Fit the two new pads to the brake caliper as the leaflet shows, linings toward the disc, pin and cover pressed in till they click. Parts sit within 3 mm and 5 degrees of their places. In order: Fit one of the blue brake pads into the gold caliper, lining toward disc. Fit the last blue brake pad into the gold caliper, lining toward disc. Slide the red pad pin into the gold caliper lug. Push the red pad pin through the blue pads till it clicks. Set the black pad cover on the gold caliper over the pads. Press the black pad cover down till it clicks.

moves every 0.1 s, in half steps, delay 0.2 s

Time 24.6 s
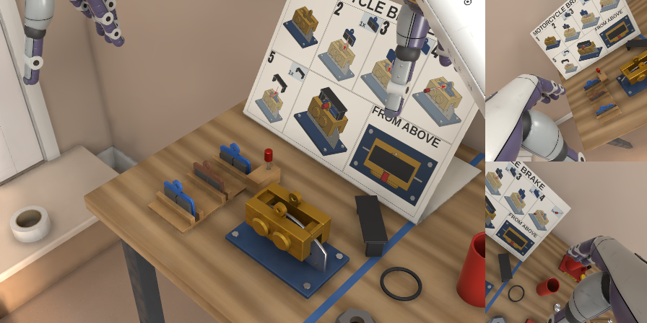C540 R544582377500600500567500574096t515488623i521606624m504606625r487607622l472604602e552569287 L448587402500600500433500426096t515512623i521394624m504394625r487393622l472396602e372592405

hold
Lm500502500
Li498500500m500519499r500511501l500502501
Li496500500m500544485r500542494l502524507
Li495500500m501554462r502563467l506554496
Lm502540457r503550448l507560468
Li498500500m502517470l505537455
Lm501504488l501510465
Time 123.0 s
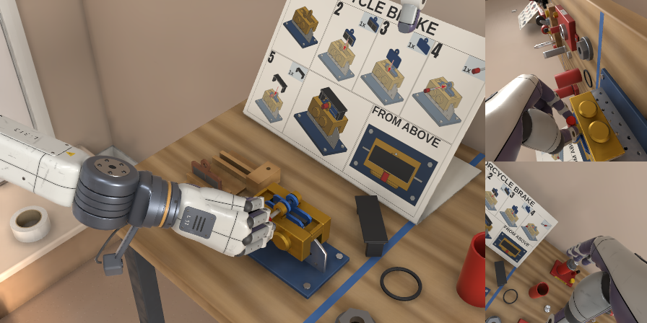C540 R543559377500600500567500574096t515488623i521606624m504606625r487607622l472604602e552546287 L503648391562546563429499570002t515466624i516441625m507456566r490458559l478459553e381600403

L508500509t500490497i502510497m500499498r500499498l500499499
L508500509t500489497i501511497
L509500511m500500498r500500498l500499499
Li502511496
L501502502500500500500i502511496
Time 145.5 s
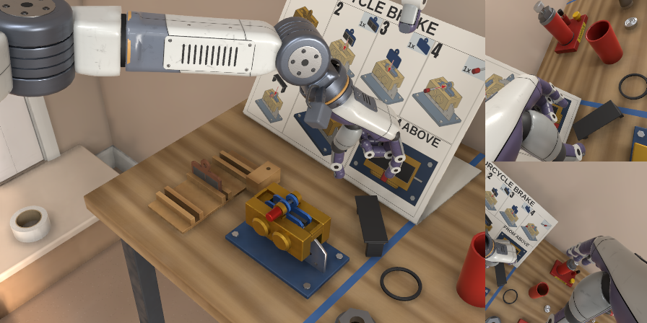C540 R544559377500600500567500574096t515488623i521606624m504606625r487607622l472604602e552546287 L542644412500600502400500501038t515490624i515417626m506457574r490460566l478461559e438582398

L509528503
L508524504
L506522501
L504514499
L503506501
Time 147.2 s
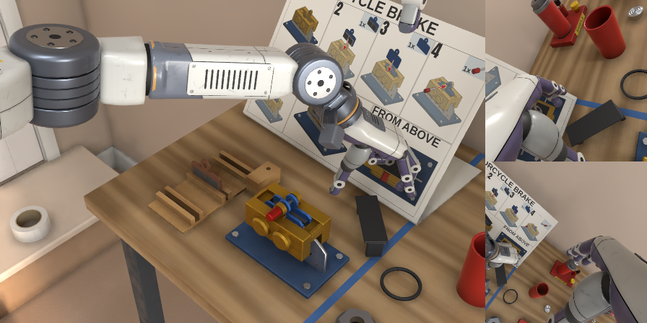C540 R544559377500600500567500574096t515488623i521606624m504606625r487607622l472604602e552546287 L545653413500600501400500500096t515511623i523395625m506404626r490460566l478461559e445588392

hold
Lm500499500
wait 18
Lt500494502i500505501m500504500
L500504500t500482502i500515501m500512500
L500506500i500514501
L500510500i500511500m500511500
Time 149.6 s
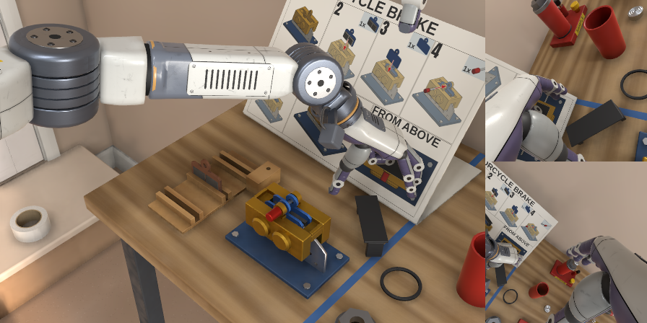C540 R544559377500600500567500574096t515488623i521606624m504606625r487607622l472604602e552546287 L545653413500600501400500500096t515509624i523398625m506396626r490460566l478461559e445588392

L500512500t500491500i500511500m500511500
L500514500t500496500i500510500m500512500
L498512501t500495500i501504500m500510500
L498512501i501502500m500505500
L498512501i500501500m500502500
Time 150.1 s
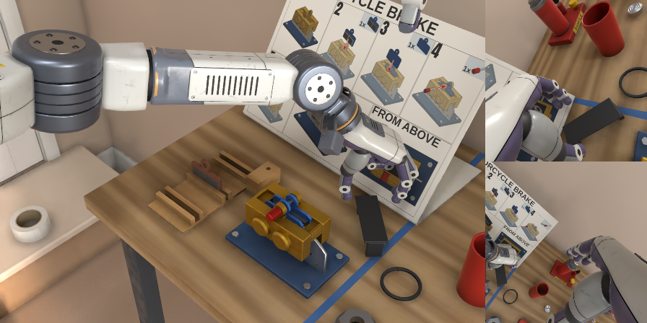C540 R544559377500600500567500574096t515488623i521606624m504606625r487607622l472604602e552546287 L545655413500600501400500500059t515491625i523418626m506416626r490460566l478461559e445589392

L500512500t500501500m500501500
L501512502t501496499i500503499m500504499r500500499l501500499
L501514502t500500499i500501500m500501500r500499500l501500500
L500514500t500495500i500502500m500502500r500500499
L501512497t500500501i500499500m500498500r500500501l500500501
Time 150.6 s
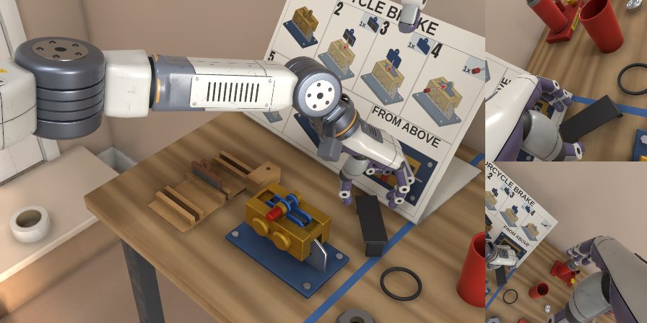C540 R544559377500600500567500574096t515488623i521606624m504606625r487607622l472604602e552546287 L545658413500600501400500500051t515487624i524421625m506421625r490460566l479461559e446591391

L500512500i500499500
L500512500t500501500
L498512501
L500512500
L500512500
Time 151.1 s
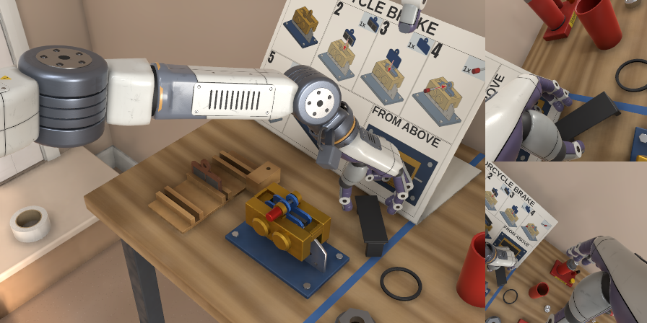C540 R544559377500600500567500574096t515488623i521606624m504606625r487607622l472604602e552546287 L545661413500600501400500500052t515486625i524420625m506419625r490460566l479461560e446593390

L500508500
hold
hold
L500502500t500495500i500505500m500505500
L502504499
Lt500495500i500505500m500505500
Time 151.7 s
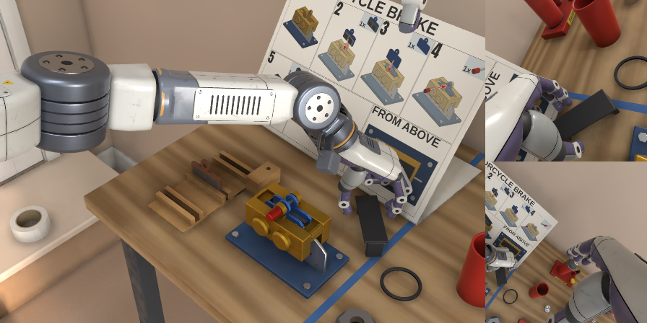C540 R544559377500600500567500574096t515488623i521606624m504606625r487607622l472604602e552546287 L545663413500600501400500500052t515486625i524420625m506419625r490460566l479461560e447594389

Lt500496500i500505500m500505500
Lt500496500i500505500m500505500
Lt500496500i500505500m500505500
Lt500495500i500505500m500505500
Lt500500499i500502500m500505500
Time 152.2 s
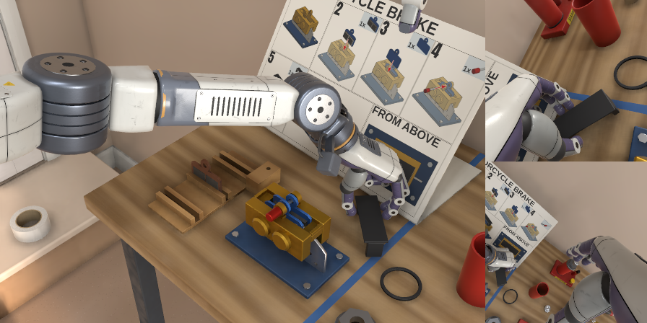C540 R544559377500600500567500574096t515488623i521606624m504606625r487607622l472604602e552546287 L545664413500600501400500500037t515480625i524428625m506428625r490460566l479461560e447595389

Lt500496499m500501499r500500499
Lt500491498i499503499m500502499r500500498l500500498
Lt501485497i499505498m500503498r500500497
Li499506498m500505498r500500497l501500497
Lm500506498r500500497
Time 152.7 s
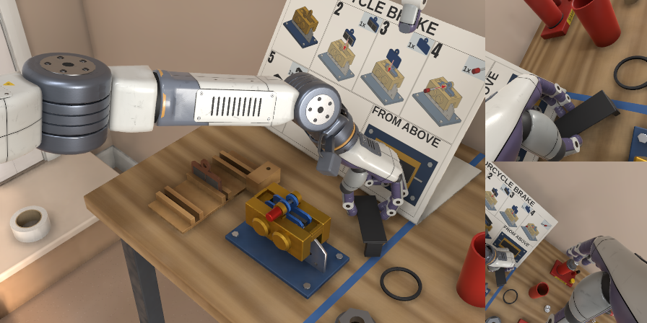C540 R544559377500600500567500574096t515488623i521606624m504606625r487607622l472604602e552546287 L545664413500600501400500500033t515478624i524430626m506430625r490460566l479461559e447595389

L501498502i500507499r500500497l501499497
L501496502r500500497
L500494500r500500497l500500498
L502492499r500499497l500500498
L500490500
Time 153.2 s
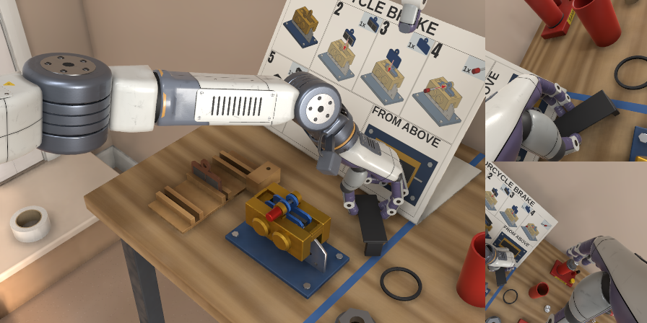C540 R544559377500600500567500574096t515488623i521606624m504606625r487607622l472604602e552546287 L545664413500600501400500500032t515477624i524430625m506430625r490460561l479460555e447595388

L500486500r500499498l500499498
L498484501e495484511
L500480500
L502478499r500499499l500499499
L502480499
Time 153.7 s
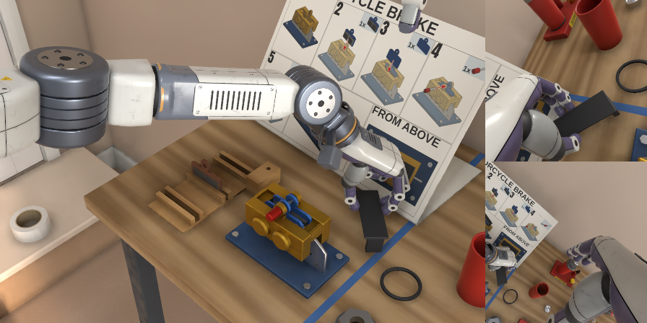C540 R544559377500600500568500574096t515488623i521606624m504606625r487607622l472604602e552546287 L546661413500600501400500500032t515477624i524431625m506430625r490459558l479459552e447593390

L500488500
L500494500r499499499
L500498500
hold
hold
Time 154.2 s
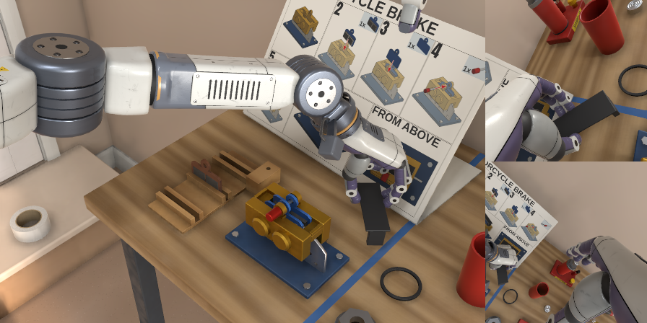C540 R544559377500600500567500574096t515488623i521606624m504606625r487607622l472604602e552546287 L546657413500600501400500500032t515477624i524431625m506430625r490458556l478458551e446590391

L500490500
L498482501
L499476503
L498476501
L498472501
L497470499
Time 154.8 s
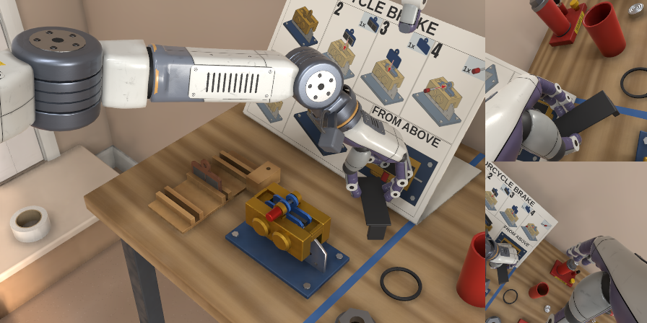C540 R544559377500600500567500574096t515488623i521606624m504606625r487607622l472604602e552546287 L546654413500600501400500500032t515477624i524431625m506430625r489458556l478458551e445589392

L499468498498496501500
L496466498498492501500
L493464497500486500500
L491464497500482500500e479462519
L487466494500480500500
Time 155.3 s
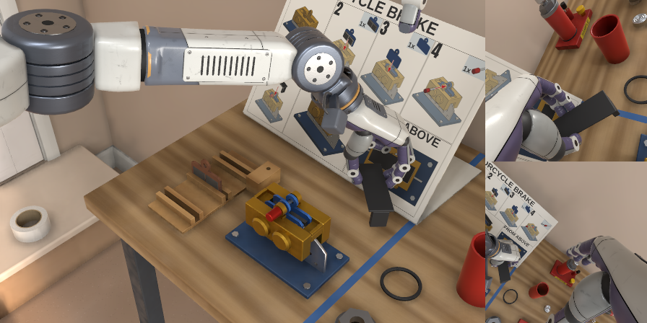C540 R544559377500600500567500574096t515488623i521606624m504606625r487607622l472604602e552546287 L545647413499600500400499498032t515477624i524431625m506430625r489458556l478458551e443584394

L485466495500478500500
L482466495500478500500t502488498
L478468495500476500500
L472468494500476500500
L468470495500476500500
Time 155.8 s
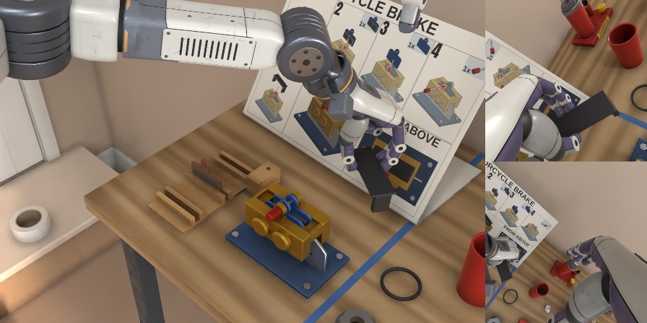C540 R544559377500600500567500574096t515488623i521606624m504606625r487607622l472604602e552546287 L541637412500600501402500479032t516477624i524431625m506430625r489458556l478458551e438575399

L465472494498476501500e470460513
L462476494498476501500
L460482490500476500500
L461486488500476500500
L463486488500476500500
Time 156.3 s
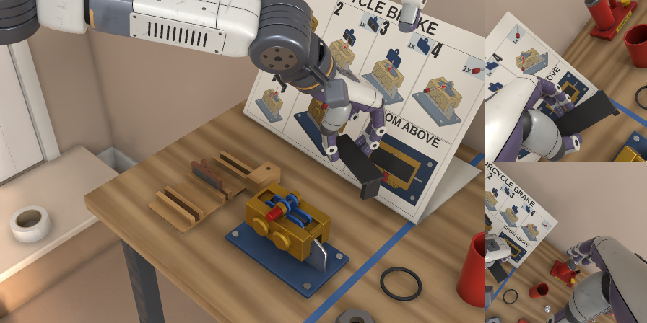C540 R544559377500600500567500574096t515488623i521606624m504606625r487607622l472604602e552546287 L533631411500600500409500459032t516477624i524431625m506431625r489458556l478458551e430566402

L463488491498476501500
L462492489498476501500
L460498490500476500500
L460502490500476500500e479486504
L460504490500478500500
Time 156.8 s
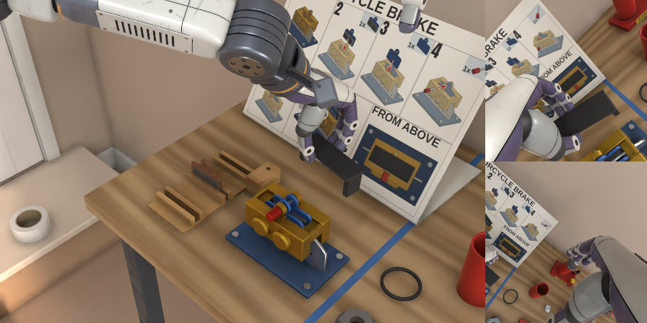C540 R544559377500600500567500574096t515488623i521606624m504606625r487607622l472604602e552546287 L524628408500600500419500441032t516477624i524431625m506431625r489458556l478458551e423562404

L463508491499482503500
L466514491499486503500
L471518493
L476524492
L478526493500500500500
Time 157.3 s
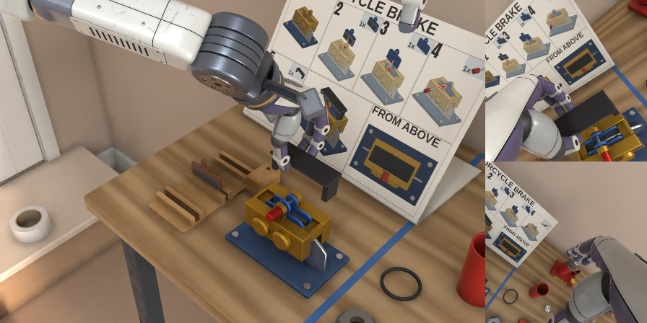C540 R544559377500600500567500574096t515488623i521606624m504606625r487607622l472604602e552546287 L514630406500600500430500429032t516477624i524431625m506431625r489458556l478458551e418560406

L483526492
L489524495
L493524497
L494524499
L496522501
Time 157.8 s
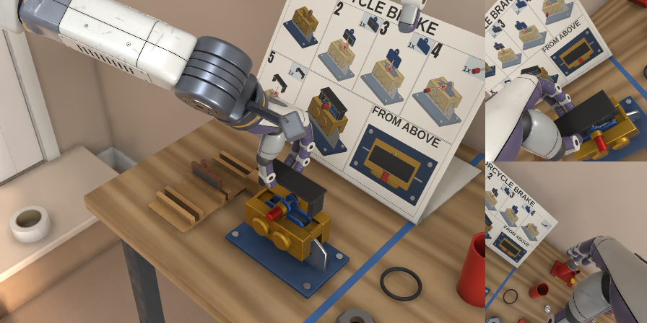C540 R544559377500600500567500574096t515488623i521606624m504606625r487607622l472604602e552546287 L510636404500600500430500429032t516477624i524431625m506431625r489458556l478458551e415563407

L497514499e500500500
hold
hold
hold
hold
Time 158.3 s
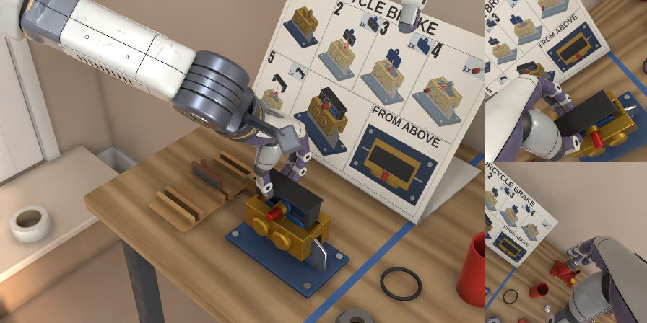C540 R544559377500600500567500574096t515488623i521606624m504606625r487607622l472604602e552546287 L509640404500600500430500429032t516477624i524431625m506431625r489458556l478458551e415565407

L501500502
L499502503499500498500
L501504502
L500506500498502497500
L501506502498502497500
L499506503498502497500
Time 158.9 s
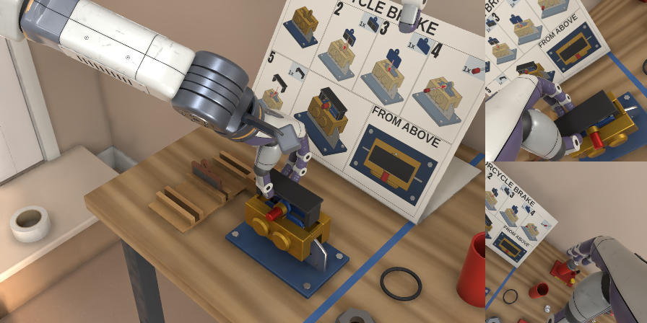C540 R544559377500600500567500574096t515488623i521606624m504606625r487607622l472604602e552546287 L509640404500600500430500429032t516477624i524431625m506431625r489458556l478458551e415565407

L501506502498502497500
L500506500
L499504498497500499500t500487497i498507498m500505499
hold
hold
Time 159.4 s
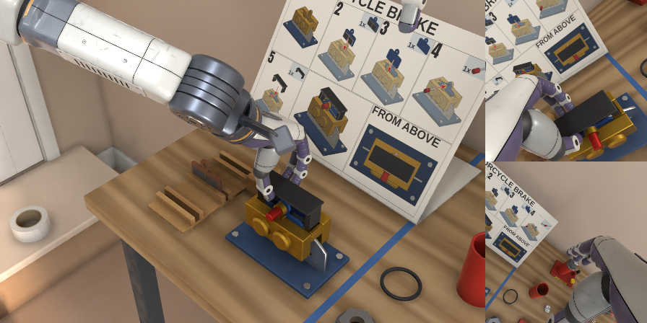C540 R544559377500600500567500574096t515488623i521606624m504606625r487607622l472604602e552546287 L510642404503600498428501430032t516477624i524431625m506431625r489458556l478458551e414566407

hold
hold
L502502499
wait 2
L500502500
L500504500
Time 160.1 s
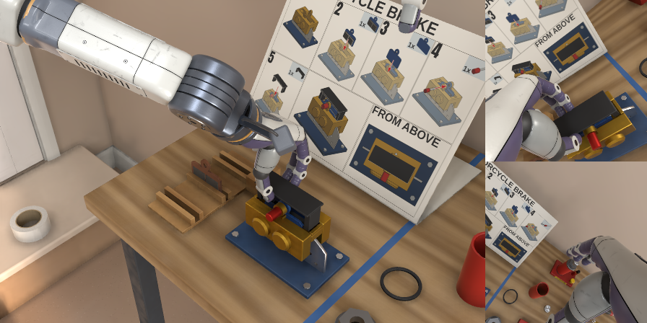C540 R544559377500600500567500574096t515488623i521606624m504606625r487607622l472604602e552546287 L510642404503600497429500430032t515477624i523431625m506430625r489458556l478458551e414567407

L500506500
L500506500
L500506500
L498506501
L498508501
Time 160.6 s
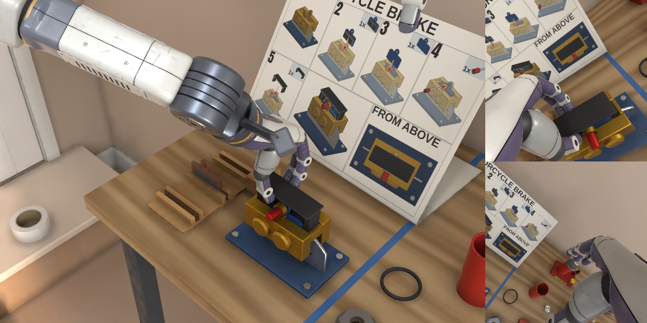C540 R544559377500600500567500574096t515488623i521606624m504606625r487607622l472604602e552546287 L510643404503600497429500430031t515477624i523431625m506431625r489458556l478458551e414567407

hold
L499510503
hold
L501500502
hold
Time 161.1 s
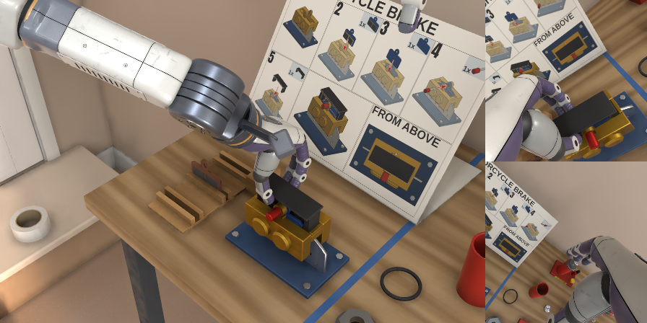C540 R544559377500600500567500574096t515488623i521606624m504606625r487607622l472604602e552546287 L510643404503600497429500430031t515477624i523431625m506432625r489458556l478458551e414567407

Li500507499m500503499
hold
hold
hold
L498500501t501492499
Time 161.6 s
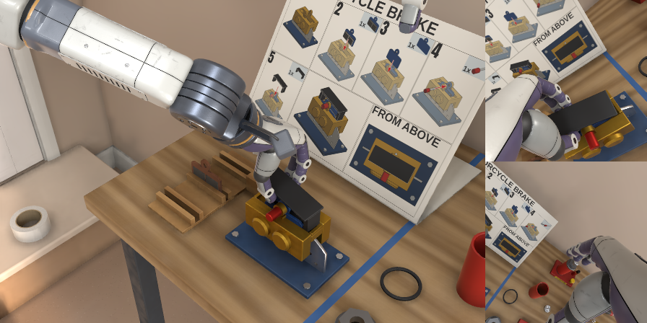C540 R544559377500600500567500574096t515488623i521606624m504606625r487607622l472604602e552546287 L510643404503600497429500430024t515473623i523433625m506436624r489458556l478458551e414567407

Lt500497500i500503500m500501500
Lt500501500i500499500m500499500
Lt500501500i500498500m500498500
hold
hold
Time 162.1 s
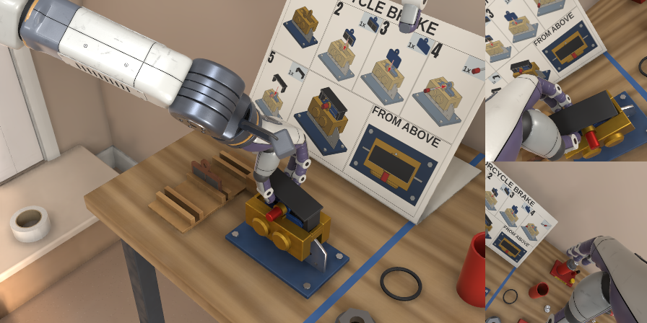C540 R544559377500600500567500574096t515488623i521606624m504606625r487607622l472604602e552546287 L510643404503600497429500430026t515475624i524432625m506435624r489458556l478458551e414567407

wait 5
L501498502
hold
hold
Lt500500499
hold
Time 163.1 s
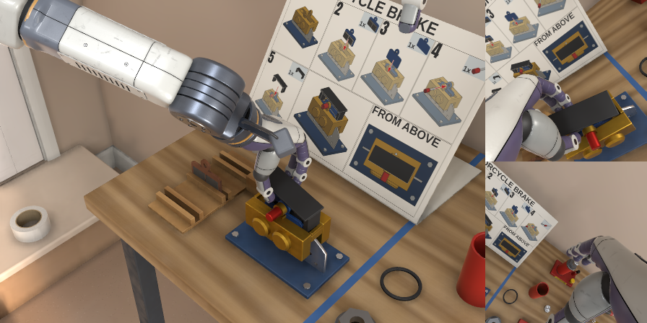C540 R544559377500600500567500574096t515488623i521606624m504606625r487607622l472604602e552546287 L510643404503600497429500430028t515475624i524431625m506434624r489458556l478458551e414567407

hold
hold
L499500498
L499500498500498500500
L497500499500494500500
L496498498500494500500
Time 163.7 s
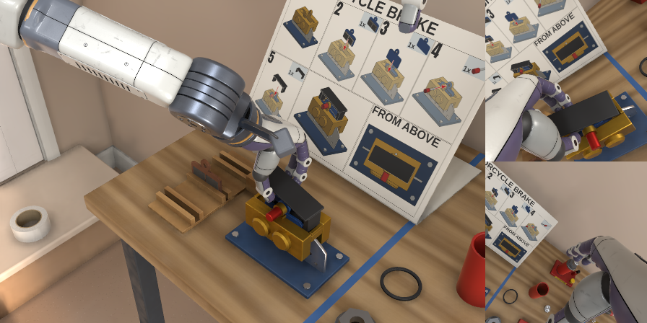C540 R544559377500600500567500574096t515488623i521606624m504606625r487607622l472604602e552546287 L510643404503600497429500430028t515475623i524431625m506434624r489458556l478458551e414567407

L498498497500494500500
L498500497500492500500
L497500495500492500500
L497502495500494500500
L496500498500494500500
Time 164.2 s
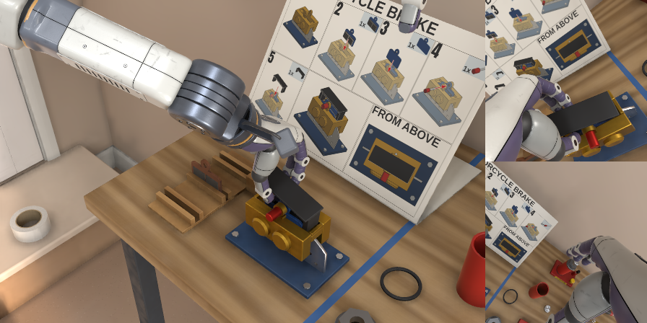C540 R544559377500600500567500574096t515488623i521606624m504606625r487607622l472604602e552546287 L509643404503600497432500426028t515475623i524431625m506434624r489458556l478458551e414568407

hold
L499500498500496500500
hold
L500500500
hold
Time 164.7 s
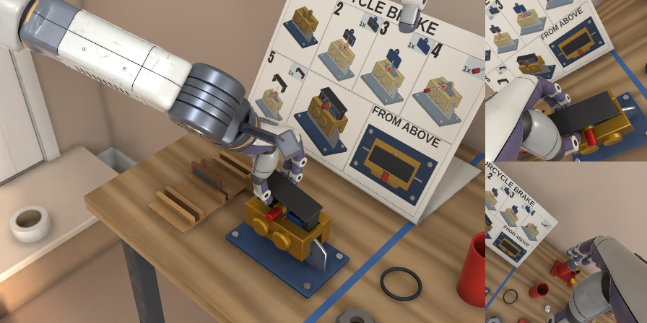C540 R544559377500600500567500574096t515488623i521606624m504606625r487607622l472604602e552546287 L508643403503600497436500423028t515475623i524431625m506434624r489458556l478458551e414568407

hold
Li499495500
hold
Li499495500
Li498494500
Li498494500
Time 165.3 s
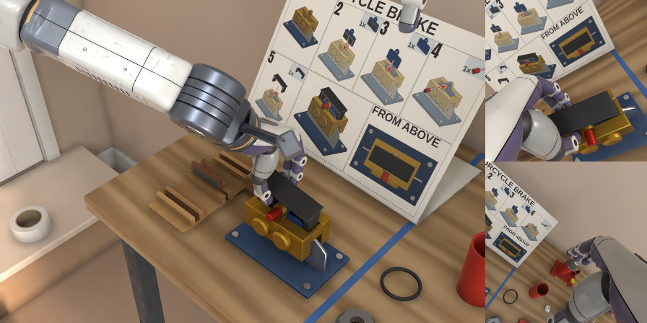C540 R544559377500600500567500574096t515488623i521606624m504606625r487607622l472604602e552546287 L508643403503600497436500423030t515475623i523427625m506434624r489458556l478458551e415568407

hold
hold
hold
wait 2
L500502500497500499500
L498502501494500499500
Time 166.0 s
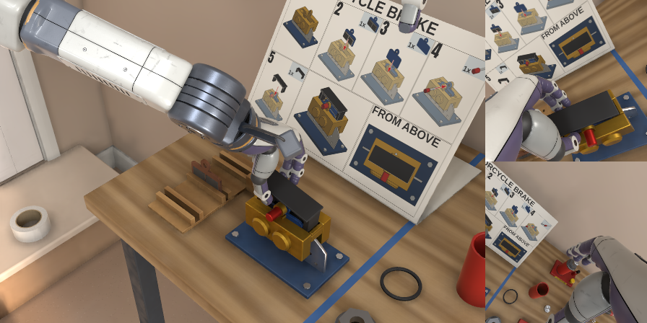C540 R544559377500600500567500574096t515488623i521606624m504606625r487607622l472604602e552546287 L508643403503600497436500423033t515475623i521420625m506434624r489458556l478458551e415568407

L499504503493500500500
L501504504493500500500
L501504504492500498500
L501502504492498498500
L499504503490500499500
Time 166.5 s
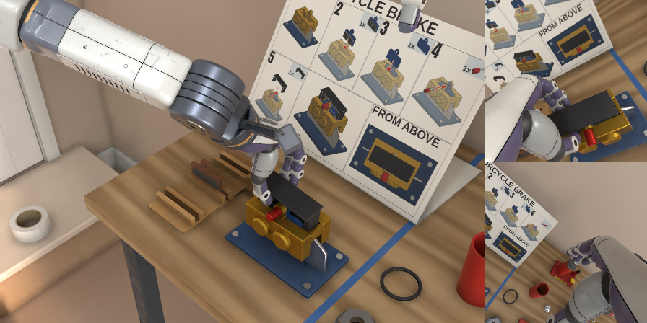C540 R544559377500600500567500574096t515488623i521606624m504606625r487607622l472604602e552546287 L508644403504600493436497423033t515475623i521420625m506434624r489458556l478458551e414569407

L501504502490500499500
L501504502490500499500
L499504503492500498500
L499504503492500498500
L499502503
